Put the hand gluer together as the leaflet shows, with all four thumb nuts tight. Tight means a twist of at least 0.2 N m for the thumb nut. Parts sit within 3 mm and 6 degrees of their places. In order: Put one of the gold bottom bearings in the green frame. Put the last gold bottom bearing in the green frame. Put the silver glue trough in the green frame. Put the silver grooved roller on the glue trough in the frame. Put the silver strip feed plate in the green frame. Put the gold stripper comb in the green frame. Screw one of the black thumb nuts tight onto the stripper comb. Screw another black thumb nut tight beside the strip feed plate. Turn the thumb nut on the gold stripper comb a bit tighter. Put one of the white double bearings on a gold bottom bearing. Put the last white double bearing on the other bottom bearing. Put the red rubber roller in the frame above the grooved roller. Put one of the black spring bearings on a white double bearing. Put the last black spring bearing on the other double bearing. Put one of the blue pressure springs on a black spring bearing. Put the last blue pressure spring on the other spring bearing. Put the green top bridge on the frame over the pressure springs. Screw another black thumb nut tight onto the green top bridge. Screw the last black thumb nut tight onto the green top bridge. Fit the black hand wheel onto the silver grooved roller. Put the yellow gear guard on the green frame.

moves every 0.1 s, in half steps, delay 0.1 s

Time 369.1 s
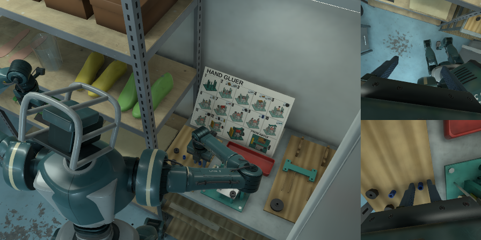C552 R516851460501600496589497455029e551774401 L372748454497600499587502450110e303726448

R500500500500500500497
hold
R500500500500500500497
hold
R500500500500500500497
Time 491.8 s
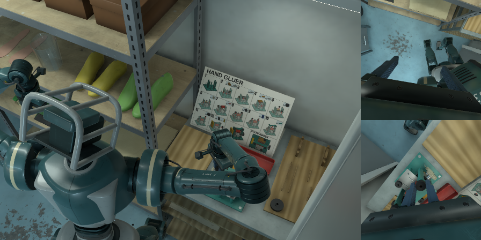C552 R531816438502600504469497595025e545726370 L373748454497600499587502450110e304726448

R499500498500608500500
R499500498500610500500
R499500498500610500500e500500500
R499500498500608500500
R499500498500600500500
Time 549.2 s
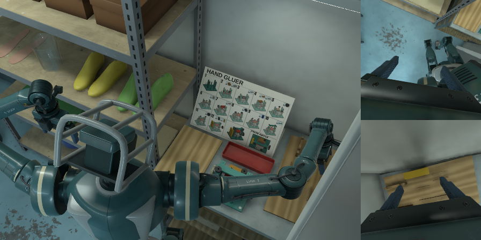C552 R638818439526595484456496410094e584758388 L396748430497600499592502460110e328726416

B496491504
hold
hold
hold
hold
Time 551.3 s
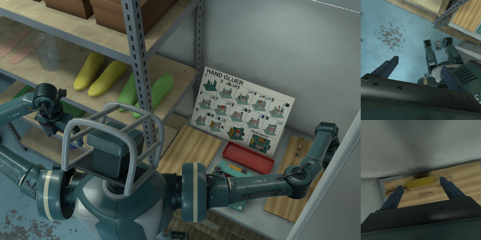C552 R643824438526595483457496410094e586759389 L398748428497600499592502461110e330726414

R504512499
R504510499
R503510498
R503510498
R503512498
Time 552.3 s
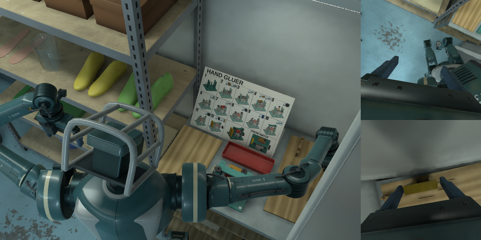C552 R645830437526595483457496410094e585761391 L398748428497600499592502461110e330726414

hold
hold
R500500500500500500460
R500500500500500500460
R500500500500500500460
R500500500500500500460
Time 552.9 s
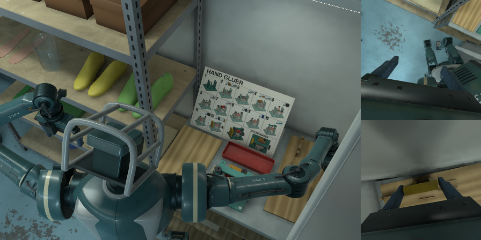C552 R645830437526595483457496410077e585761391 L398748428497600499592502461110e330726414

R500500500500500500460
R500500500500500500490
R500500500500500500490
R500500500500500500490
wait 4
R500494500
R500486500
R497478502
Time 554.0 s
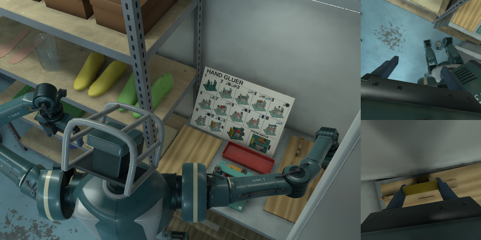C552 R645829437526595483457496410074e585761390 L398748428497600499592502461110e330726414

R492476503
R488474504
R486474505
R488480507
R492488506
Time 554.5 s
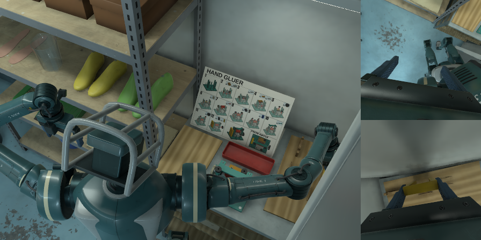C552 R642822439526595483457496410074e586759388 L398748428497600499592502461110e330726414

R497494502
hold
R500498500
hold
B500501500
B502504498
B505510495
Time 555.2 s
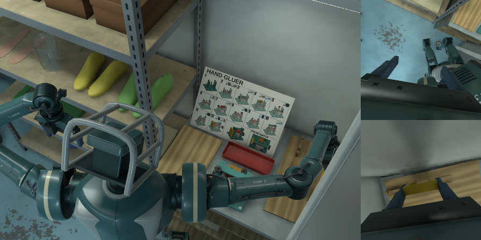C552 R641822439526595483457496410074e585758388 L398748428497600499592502461110e330726414

B509516492
B512523489
B514528486
B516531484
B517533484
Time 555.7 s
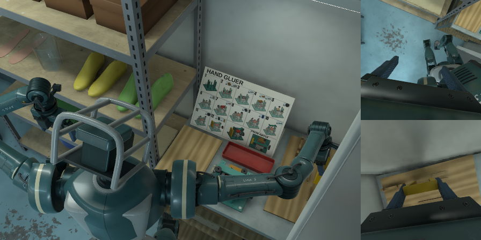C552 R633822437526595482454496411074e574758389 L389748437497600499590502457110e319726427

B517533484
B517532484
B515529485
B513525487
B510520490
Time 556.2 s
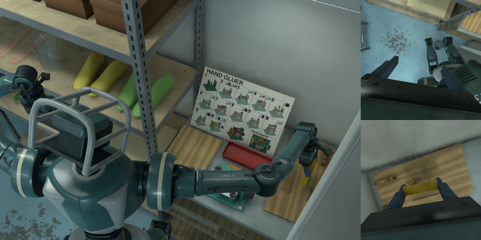C552 R620822436525595481448496414074e558758391 L377749450497600499588502452110e307726444

B507514493
B504507496
hold
hold
hold
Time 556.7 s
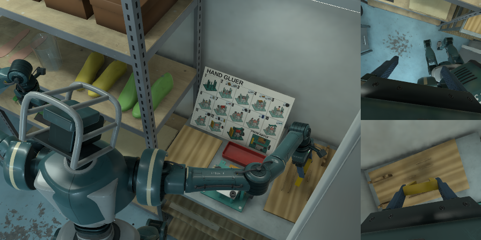C552 R616822436524595480447496415074e555758392 L373748454497600499587502450110e304726448

hold
R498500501
hold
hold
hold
R488488504
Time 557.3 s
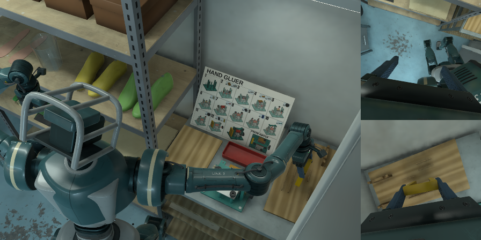C552 R616822436524595480447496415074e555758392 L373748454497600499587502450110e304726448

R473476507
R459464508
R448456511
R443454514
R443456517
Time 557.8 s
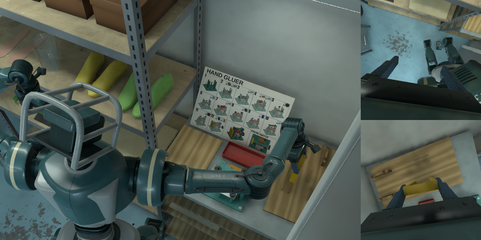C552 R606814438525595480447496415074e555755385 L373748454497600499587502450110e304726448

R442468523500498500500
R438480528
R435486530501496502500
R432486530
R434484528500496500500
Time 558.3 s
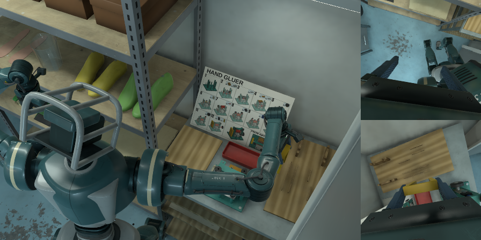C552 R590807444525595482449497414074e555754384 L373748454497600499587502450110e304726448

R434484531498496501500
R433484534500496503500
R432484535501496502500
R435484533500496500500
R437484529
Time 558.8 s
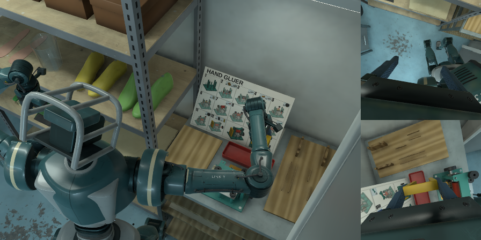C552 R571802453526595483452497412074e555756390 L373748454497600499587502450110e304726448

R434486518500498500500
R430488509
R428490503
R426492504
R428494506
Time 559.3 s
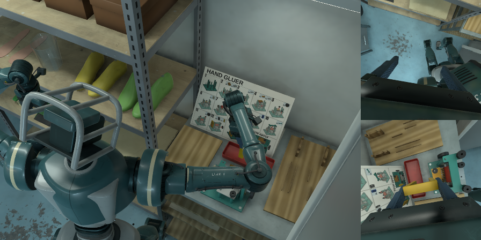C552 R553799457526595483453497412074e555758395 L373748454497600499587502450110e304726448

R429494505
R430494499e499496526
R434492491e499484518
R442494471
R451498449
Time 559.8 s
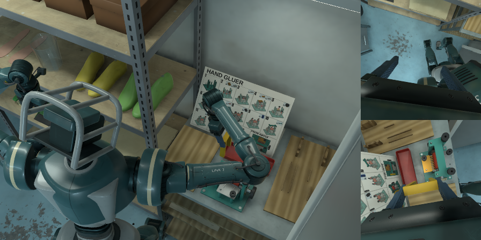C552 R534797456526595483454497411074e554757400 L373748454497600499587502450110e304725448

R457502437
R460504442
R471514457
R483520470
R494514485
